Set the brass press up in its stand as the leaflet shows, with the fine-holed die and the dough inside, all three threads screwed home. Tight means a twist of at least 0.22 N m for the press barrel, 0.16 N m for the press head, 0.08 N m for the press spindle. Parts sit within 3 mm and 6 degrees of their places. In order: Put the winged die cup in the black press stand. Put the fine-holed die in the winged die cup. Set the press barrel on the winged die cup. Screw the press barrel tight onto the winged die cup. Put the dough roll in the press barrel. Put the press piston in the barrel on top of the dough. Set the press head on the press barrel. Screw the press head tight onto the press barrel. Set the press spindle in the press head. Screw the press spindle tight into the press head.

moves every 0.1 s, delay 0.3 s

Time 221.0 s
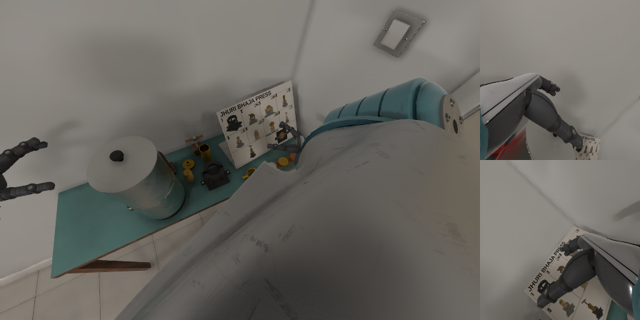C558 R537626351413494549549498587096t515488623i521606624m504606625e595591256 L401580292580504560559512420096t515512623i521394624m504394625e421603190

hold
B501503495
B503510483
B506519467
B509528453
B511534441
B513538434
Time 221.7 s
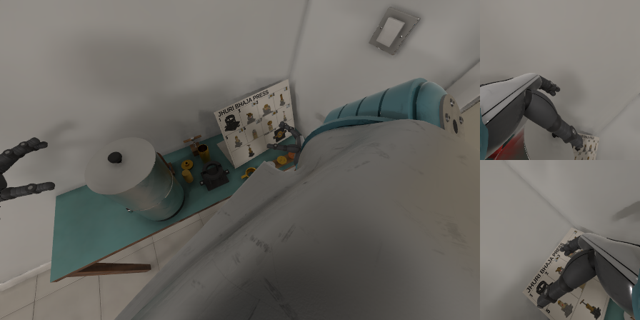C558 R537626351413494549549498587096t515488623i521606624m504606625e595591258 L401580292580504560559512420096t515512623i521394624m504394625e421603189

B514540431
B513538433
B512534440
B510529450
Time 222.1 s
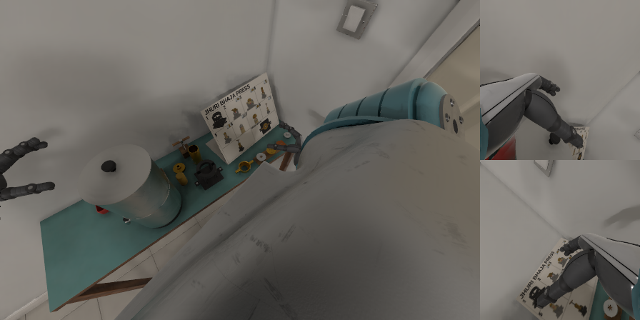C558 R537626351413494549549498587096t515488623i521606624m504606625e596591260 L401580292580504560559512420096t515512623i521394624m504394625e423603189

B507521464
B503511479
hold
hold
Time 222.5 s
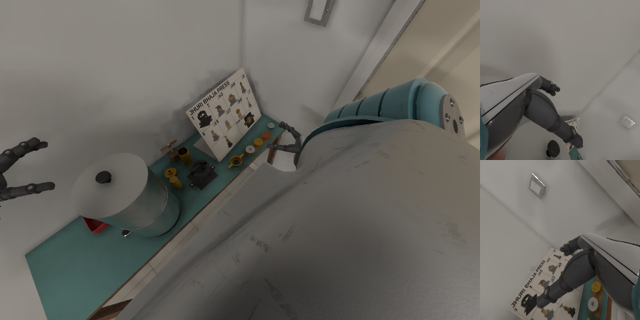C558 R538626351413494549549498587096t515488623i521606624m504606625e596591258 L402580292580503560559512420096t515512623i521394624m504394625e423603190

hold
hold
hold
hold
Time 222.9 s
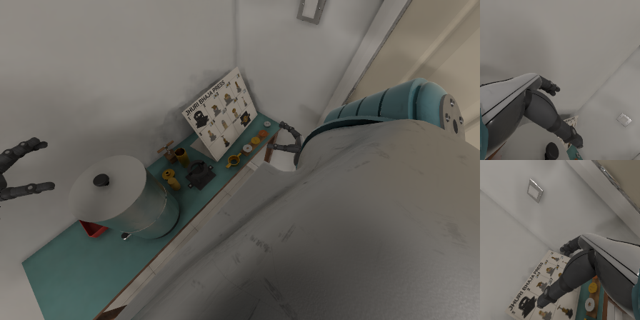C558 R537626351413494549549498587096t515488623i521606624m504606625e594591256 L401580292580504560559512420096t515512623i521394624m504394625e420603190

hold
L503506489497500504500
L506512477493501508500
L509517466490501511500
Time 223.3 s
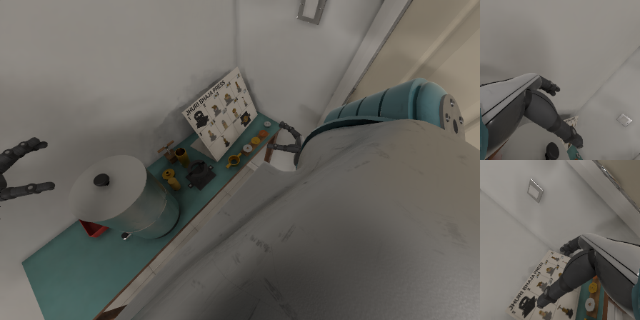C558 R537626351413494549549498587096t515488623i521606624m504606625e595591256 L401580292580504560559512420096t515512623i521394624m504394625e421603190

L511519461489501512500
L512521459489502513500
L512521459488502513500
L512521459488502514500
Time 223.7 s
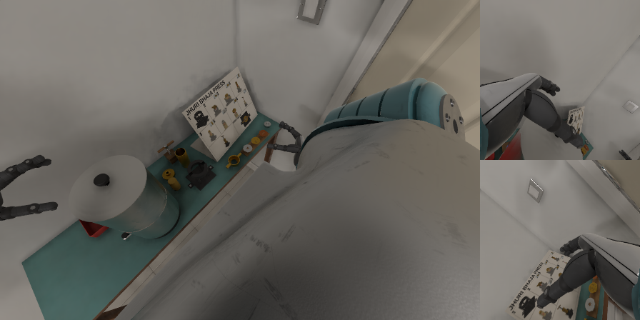C558 R537626351413494549549498587096t515488623i521606624m504606625e595591256 L404586281579519558557510419096t515512623i521394624m504394625e420603181

L512522459488502514500
L512522459488502513500
L512521460488502513500
L512521461488502513500
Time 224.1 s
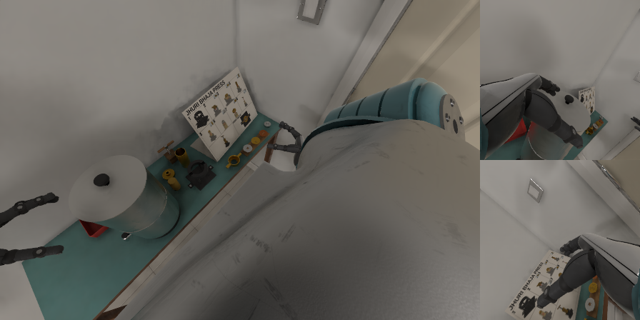C558 R537626351413494549549498587096t515488623i521606624m504606625e595591256 L409595264574544551554507416096t515512623i521394624m504394625e422600162

L512520463489502512500
L510517469491502510500
L508513476493502508500
L504507487495501505500
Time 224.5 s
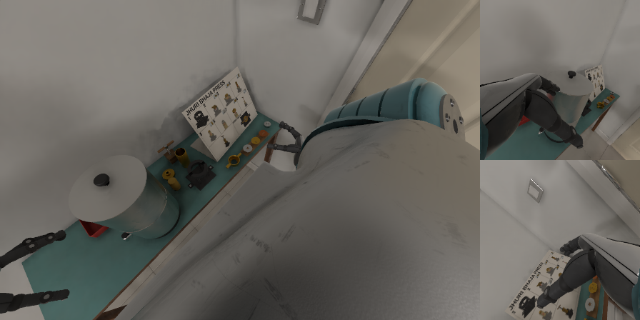C558 R537626351413494549549498587096t515488623i521606624m504606625e595591256 L414605247564565541551503414096t515512623i521394624m504394625e426592145

hold
L500500500
hold
hold
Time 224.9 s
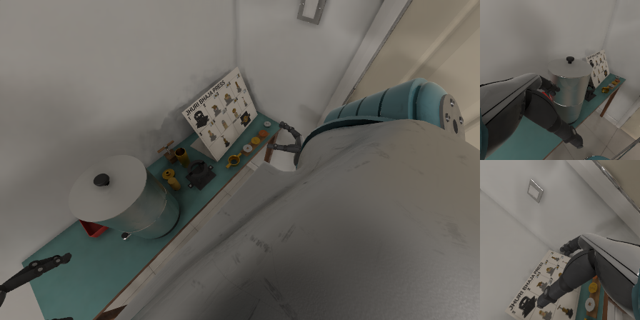C558 R537626351413494549549498587096t515488623i521606624m504606625e595591256 L416610238558575533550500413096t515512623i521394624m504394625e429586135

R498500500
R491500503500498500500
R479499506499494499500
R464499509499489497500
R449497511499484496500
R437494510499480494500
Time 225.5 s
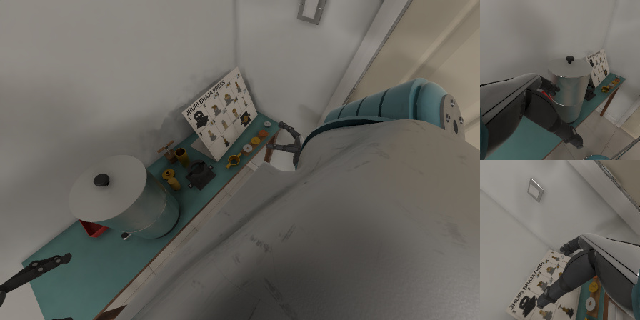C558 R536626351413494548549498587096t515488623i521606624m504606625e595591257 L416610238558575533550500413096t515512623i521394624m504394625e429586136

R429492506500476491500e500506551
R424490501502473487500e498503559
R425488495504471483500e495499563
R431489490507470479500e492493565
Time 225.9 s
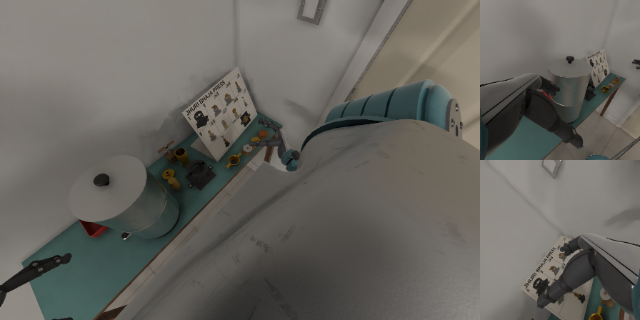C558 R516625355404500529529497596096t515488623i521606624m504606625e594595269 L416610238558575533550500413096t515512623i521394624m504394625e429586135

R441491486510470475500e491485568
R455494487514472472500e490477567
R470497489516474469500e489469563
R486499495519477467500
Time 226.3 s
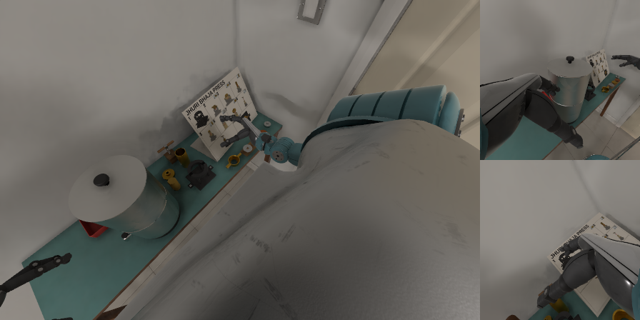C558 R485621351403522490487490599096t515488623i521606624m504606625e592595294 L416610238558575533550500413096t515512623i521394624m504394625e429586135

R501501503520481467500
R514501512520485467500
R523498518520489469500e495453535
R529495522519492471500e497454527
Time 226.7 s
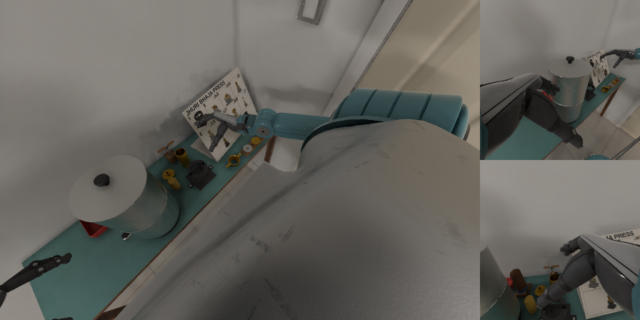C558 R472622346430564468447484583096t515488623i521606624m504606625e587584320 L416610238558575533550500413096t515512623i521394624m504394625e429586135

R531492524516495474500e498459519
R530490523514497478500e499466512
R527491519511498483500e501472507
R521492514508499487500e501480504
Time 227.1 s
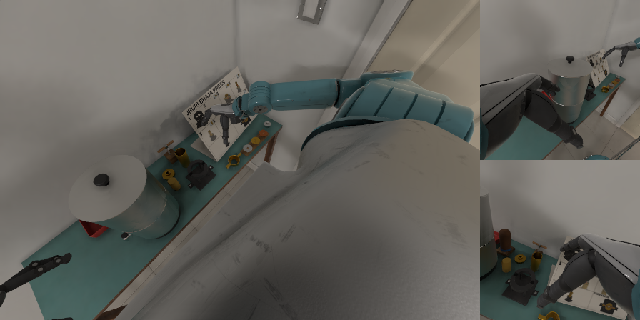C558 R482622353471594482428491568096t515488623i521606624m504606625e585565334 L416610238558575533550500413096t515512623i521394624m504394625e429586135

R512495508505500492500e501490502
R505498504
hold
R500500500
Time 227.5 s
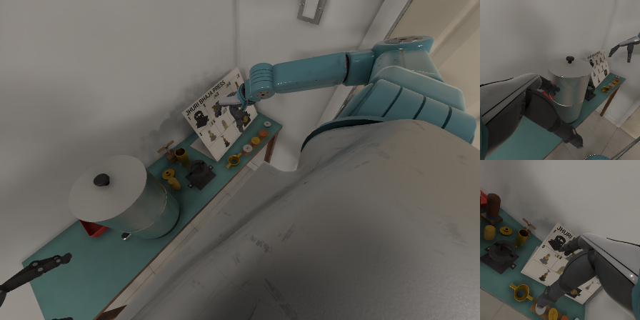C558 R494619362497600498424499565096t515488623i521606624m504606625e585553338 L416610238558575533550500413096t515512623i521394624m504394625e429586136

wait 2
R500501500 L500501500
R500505500e499505500 L500505500e500504499
R500511500e499510501 L500511500e499508499
R499517500e499514502 L500517500e498513498
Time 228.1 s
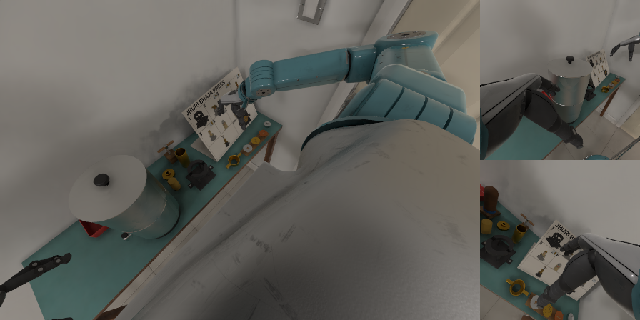C558 R496618363500600500424500565096t515488623i521606624m504606625e585552338 L416610238558575533550500413096t515512623i521394624m504394625e429586135

R499521500e498517502 L500522500e498516498
R500526500e498520502 L499527500e499518498
R500526500e498519502 L500526500e499518499
R500523500e498517503 L500523500e499518499
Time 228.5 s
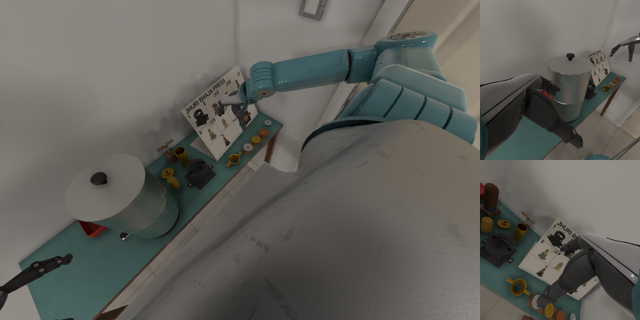C558 R496619363500600500424500565096t515488623i521606624m504606625e585552338 L417611238558575533550500413096t515512623i521394624m504394625e429585135

R500521500e498515503 L500520500e498518499
R500522500e498515503 L500521500e498518499
R500522500e497515503 L500522500e498519499
R500522500e497514504 L500522500e498519499
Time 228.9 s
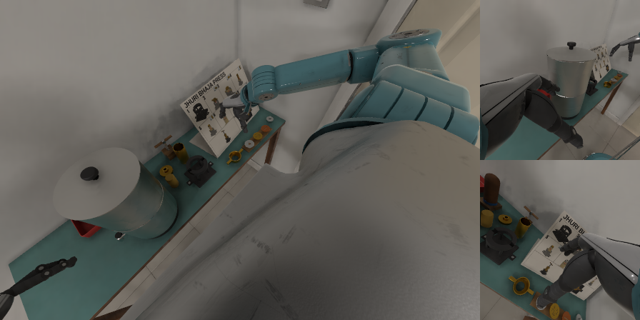C558 R497620361500600500424500565096t515488623i521606624m504606625e586551338 L418612236558575533550500413096t515512623i521394624m504394625e430584133

R500522500499500499500e496513504 L500522500e498520500
R500522500e496512504 L500522500e499520500
R500521500500500500500e496511504 L500522500e499519500
R500521500e496511504 L500521500e499518500
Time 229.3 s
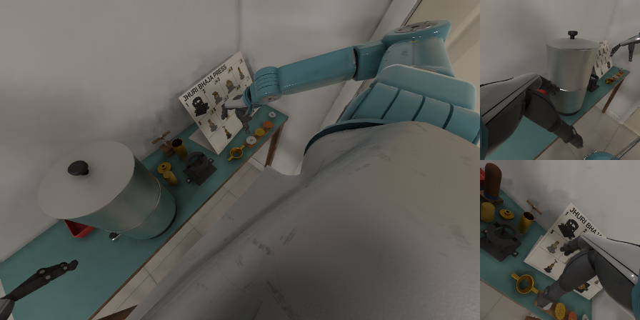C558 R499620360500600500424500565096t515488623i521606624m504606625e587548337 L420612235558575533550500413096t515512623i521394624m504394625e431583131

R500522500e496512504 L500522500e499518500
R500521500e496511504 L500521500e499518500
R500520500e496510504 L500520500e499518500
R500520500e495509504 L500519500e499518500
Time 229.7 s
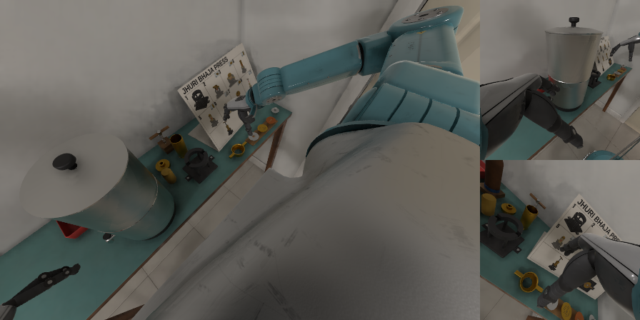C558 R501620358500600500424500565096t515488623i521606624m504606625e587544337 L422612233558575533550500413096t515512623i521394624m504394625e433581129

R500520500e495509504 L500520500e499518500
R500517500e495507503 L500517500e499518499
R500511500e496503502 L500512500e499515499
Re500502500
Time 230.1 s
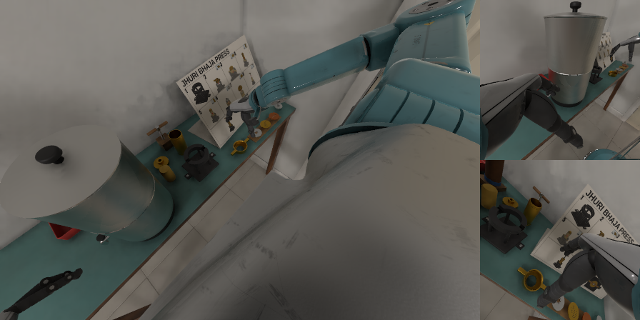C558 R504620356500600500424500565096t515488623i521606624m504606625e588539337 L425612231558575533550500413096t515512623i521394624m504394625e435580127

hold
hold
hold
hold
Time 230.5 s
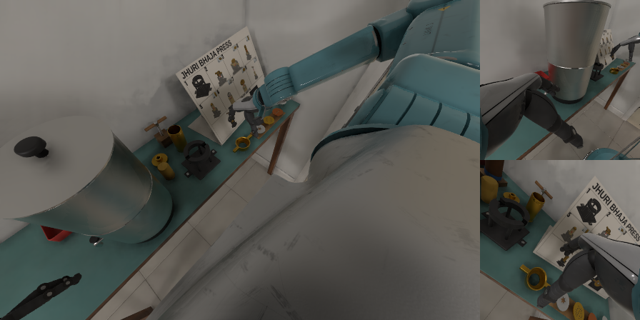C558 R506617354500600500424501565096t515488623i521606624m504606625e589533336 L427609229558575533550500413096t515512623i521394624m504394625e437578124

hold
R500512500t500503501i500497501m500496500
R500524500501500501500t500504501i500495501m500495500
R501532500t500505501m500495500
